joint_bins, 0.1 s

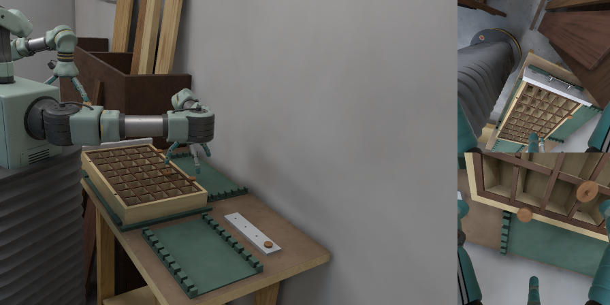R joints 95 58 -95 105 -134 114 143, 489 -370 122, 6 -16 -98, 69 71 -8, 142, tips 0 -95 138, 83 48 138, -82 48 139. L joints 101 43 -75 109 -127 138 43, 445 209 265, 0 0 -100, 89 45 0, 142, tips 0 109 127, 95 -55 129, -95 -55 129. Torso joints 386. Base. Camera -691 -1046 715, 85 38 -37, 44 -89 11

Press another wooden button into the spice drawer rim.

129 128 129 128 133 128 119 255 128 128 128 128 128 128 128 128 128 128 128 128 128 128 128 128 255 128 128 128 128 128 128 128 128 128 128 128 128 128
